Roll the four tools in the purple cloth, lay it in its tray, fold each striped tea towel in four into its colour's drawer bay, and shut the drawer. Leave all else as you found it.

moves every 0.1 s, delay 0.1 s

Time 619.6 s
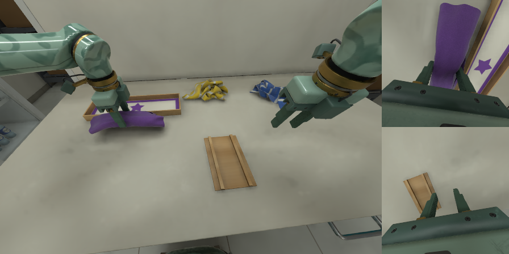C548 R560562307497599517600503500040e626523271 L442580330501600501490499599054e392517278 E494549

hold
L499504509
L498508519499500500500
L497511527
L496510530
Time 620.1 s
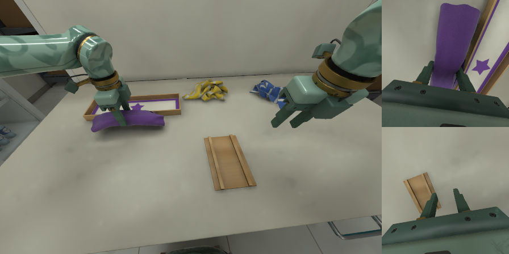C548 R560562307498599517600503500040e626523271 L441583335501600500490500599054e396519281 E494549

L496507531501500501500
L496504530
L496504529
L497503528
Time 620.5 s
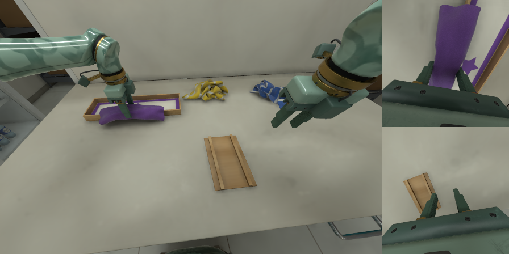C548 R560562307498599517600502500040e626523271 L440586348500600500490500599054e404522287 E494549

L498502525
L499502521
L499503518
L498503515
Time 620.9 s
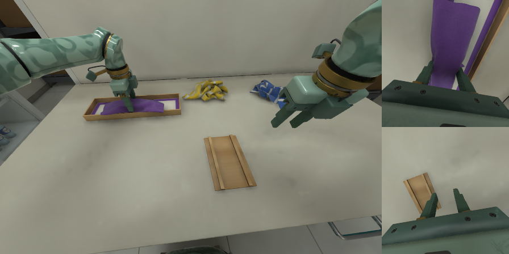C548 R560562307498599517600502500040e626523271 L439587357500600500490500599054e411525291 E494549

L499505511
L499507507
L499508505
L500508504
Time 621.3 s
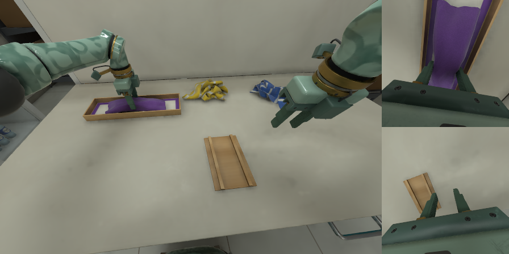C548 R560562307498599517600503500040e626523271 L438590363500600500490500599054e417528294 E494549

L500507503
L500505502
L501504501
L501503500
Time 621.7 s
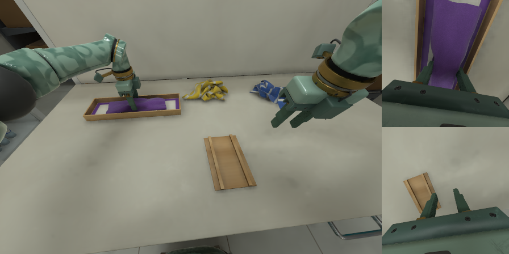C548 R560562307497599517600503500040e626523271 L438592364500600501490499599054e420530295 E494549

hold
hold
hold
hold
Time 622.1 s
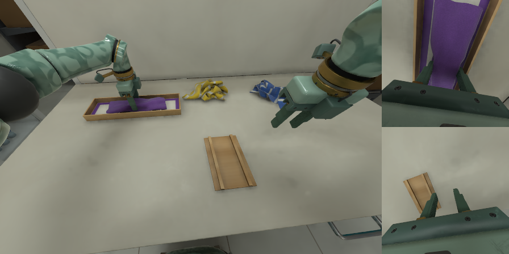C548 R560562307497599517600503500040e626523271 L438593365500600501490499599054e420530295 E494549

L500502498499500499514
L501501497
L501496497
L500488498
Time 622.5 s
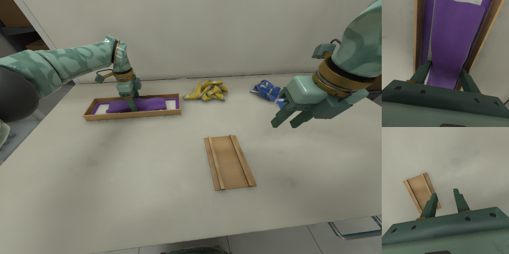C548 R560562307498599517600503500040e626523271 L438593364501600500490500599068e420531295 E494549

L500483499
L500480498
L499479496501502500500
L498480493502504500505
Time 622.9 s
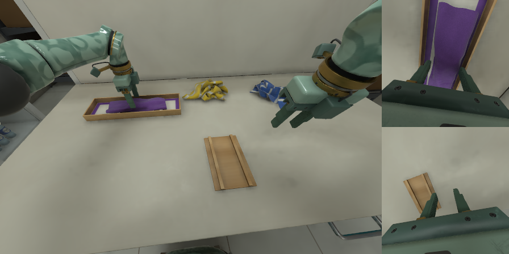C548 R560562307497599517600503500040e626523271 L438586363500600500490500600068e419527294 E494549

L497480490503506501500
L497480488504508501497
L498480485505509501500
L498481483505510501500
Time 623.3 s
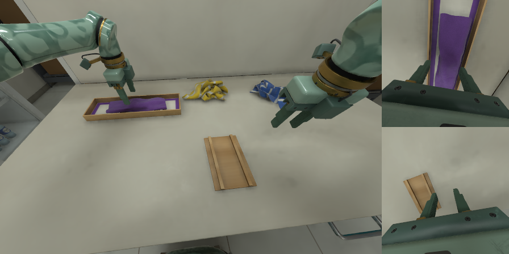C548 R560562307497599517600503500040e626523271 L437577358499600507502493600070e409519289 E494549

L498483484504509501500
L499485486504508501500
L499489490503507501500
L499493493502505500500
